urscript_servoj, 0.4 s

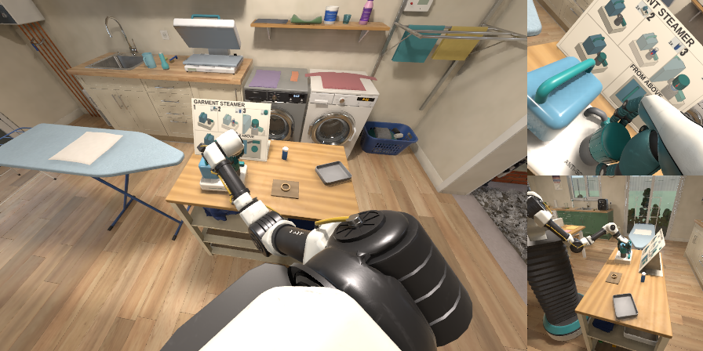R joints 30 1 84 -17 -81 29, 581 -285 132, 0 1 -100, 86 -51 0, 58, tips 15 10 124, 24 83 126, 6 83 126, -10 40 66, -21 39 60. Torso joints 457. Base. Head -38 49. Camera 53 -51 696, 52 -40 -76, -61 -79 0
servoj([0.5200, 0.0104, 1.4661, -0.3005, -1.4171, 0.4989])
rq_move(101)
set_thumb([0.015, 0.010, 0.124])
set_index([0.024, 0.083, 0.126])
set_middle([0.006, 0.083, 0.126])
set_ring([-0.010, 0.040, 0.066])
set_little([-0.021, 0.039, 0.060])
set_torso([0.457])
set_base([0.000, 0.000, 0.0000])
set_head([-0.6598, 0.8569])

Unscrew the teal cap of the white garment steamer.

servoj([0.7338, -0.0936, 1.0212, -0.7198, -1.6625, 1.3811])
rq_move(102)
set_index([0.024, 0.083, 0.125])
set_middle([0.007, 0.084, 0.125])
set_base([0.000, 0.000, 0.0002])
